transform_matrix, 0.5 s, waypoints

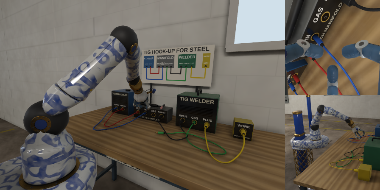R 668 -78 995, 64 -6 -77, -76 10 -64, 31, tips 0 -23 133, 21 12 132, -20 12 132. Base. Camera -212 -412 1216, 92 37 -15, 38 -93 2
matrix: -0.115 -0.761 0.639 0.668 -0.993 0.098 -0.063 -0.078 -0.015 -0.642 -0.767 0.995; gripper: 0.031; thumb: 0.000 -0.023 0.133; index: 0.021 0.012 0.132; middle: -0.020 0.012 0.132
base: 0.000 0.000 0.000

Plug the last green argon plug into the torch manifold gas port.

matrix: -0.115 -0.761 0.639 0.668 -0.993 0.098 -0.062 -0.078 -0.016 -0.642 -0.767 0.995; middle: -0.021 0.012 0.132
base: -0.013 -0.087 0.000
